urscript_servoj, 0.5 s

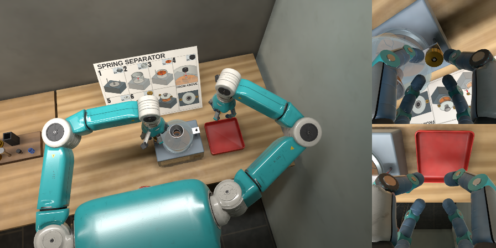R joints 78 85 -47 116 -71 105 9, 384 -341 219, 0 0 -100, -71 -71 0, 37, tips 0 -25 123, 25 0 123, 0 25 123, -25 0 123. L joints 107 15 -66 85 -78 97 -159, 359 -79 192, -1 0 -100, -28 96 0, 36, tips 0 24 123, 25 0 123, 0 -25 123, -25 0 123. Torso joints 354. Base. Camera -77 -110 1246, 39 -8 -92, -21 -98 -1
servoj([1.3621, 1.4751, -0.8159, 2.0286, -1.2333, 1.8345, 0.1577]) # right
rq_move(181) # right
set_thumb([0.000, -0.025, 0.123]) # right
set_index([0.025, 0.000, 0.123]) # right
set_middle([0.000, 0.025, 0.123]) # right
set_ring([-0.025, 0.000, 0.123]) # right
servoj([1.8748, 0.2619, -1.1433, 1.4905, -1.3581, 1.6956, -2.7826]) # left
rq_move(182) # left
set_thumb([0.000, 0.024, 0.123]) # left
set_index([0.025, 0.000, 0.123]) # left
set_middle([0.000, -0.025, 0.123]) # left
set_ring([-0.025, 0.000, 0.123]) # left
set_torso([0.354])
set_base([0.000, 0.000, 0.0000])

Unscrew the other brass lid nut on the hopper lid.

set_index([0.025, 0.000, 0.124]) # right
servoj([1.8553, 0.2589, -1.1576, 1.5103, -1.3812, 1.6776, -2.7955]) # left
set_thumb([0.000, 0.025, 0.123]) # left
